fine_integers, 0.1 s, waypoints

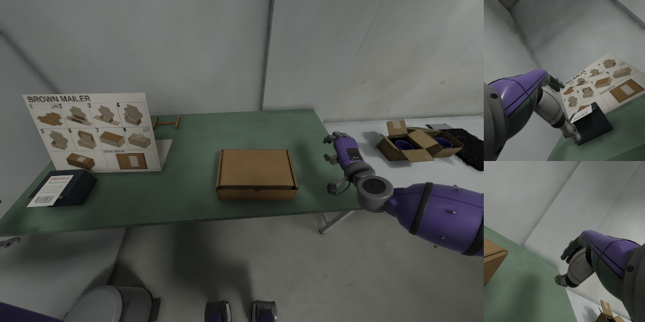R 530 -302 957, 71 0 -71, 71 -1 71, 36, tips 15 21 124, 21 73 126, 4 72 126, -13 74 122. L 274 620 947, 85 6 -53, -53 -4 -85, 96, tips 15 12 123, 24 -105 124, 6 -106 126, -10 -39 68. Base. Head 0 51. Camera 134 0 1371, 63 0 -77, 0 -100 0
52955,-30157,95663,17655,17567,7316,3618,1453,2123,12447,2053,7254,12556,425,7228,12575,-1287,7361,12182,27418,61967,94671,-16566,15398,-8552,9600,1533,1229,12299,2365,-10530,12446,630,-10594,12559,-1005,-3919,6835,0,0,0,3,8842

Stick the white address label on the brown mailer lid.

52975,-30186,95670,17762,17663,7182,3650,1453,2092,12452,2050,7273,12559,427,7224,12578,-1289,7418,12180,27717,61966,94172,-16598,15434,-8491,9333,1538,284,12411,2364,-10029,12547,629,-10085,12562,-995,-3979,6609,-19,-5,-8,71,8819
